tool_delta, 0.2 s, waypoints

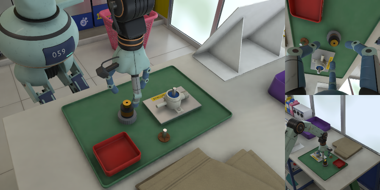R -19 425 471, 0 100 0, -29 0 96, 72, tips 0 -44 147, 38 22 147, -38 22 147. Camera 531, 2 68 73, 100 -3 0

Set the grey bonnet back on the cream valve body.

R511500506500501500501t500500500i500500500m499500500
